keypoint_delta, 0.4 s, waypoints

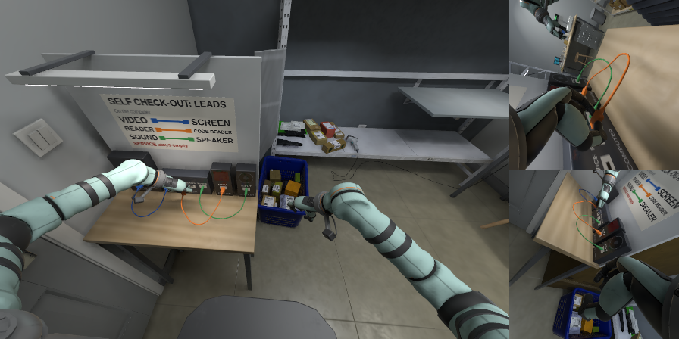R 153 527 311, 8 99 11, -79 0 62, 15, tips 15 20 90, 14 58 92, 5 36 62. L -281 569 440, 1 92 39, -100 0 3, 5, tips 15 -26 91, 16 -50 92, 5 -37 53. Base. Camera 656, 0 71 71, 100 0 0

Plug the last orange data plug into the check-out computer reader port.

R500500500496500502503500497t500500500m500500499 L505529516508499502497499501t502482490i503517489m500500500 B500500500
